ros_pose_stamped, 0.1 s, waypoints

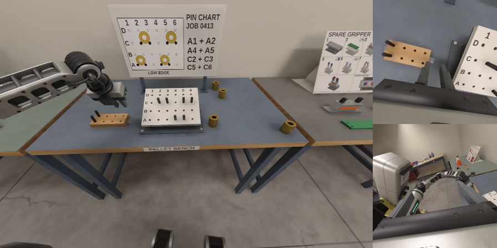R 379 -107 520, -31 94 -16, 95 28 -15, 110. L 528 332 125, 45 8 -89, 17 -99 -1, 25. Base. Head 6 44. Camera 122 9 433, 71 7 -70, 10 -99 0
right_pose: {position: {x: 0.3789, y: -0.1067, z: 0.5200}, orientation: {x: -0.491, y: -0.580, z: -0.341, w: 0.553}}
right_gripper: {position: 0.1100}
left_pose: {position: {x: 0.5279, y: 0.3319, z: 0.1252}, orientation: {x: -0.968, y: -0.080, z: -0.236, w: 0.022}}
left_gripper: {position: 0.0246}
base: {forward: 0.0000, left: 0.0000, turn_left: 0.000}
head: {pan: 0.104, tilt: 0.770}

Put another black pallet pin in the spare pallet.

right_pose: {position: {x: 0.3787, y: -0.1068, z: 0.5195}, orientation: {x: -0.491, y: -0.580, z: -0.341, w: 0.553}}
left_pose: {position: {x: 0.5414, y: 0.4322, z: 0.1180}, orientation: {x: -0.974, y: -0.109, z: -0.199, w: 0.024}}
base: {forward: -0.0002, left: 0.0000, turn_left: 0.000}
head: {pan: 0.106, tilt: 0.767}
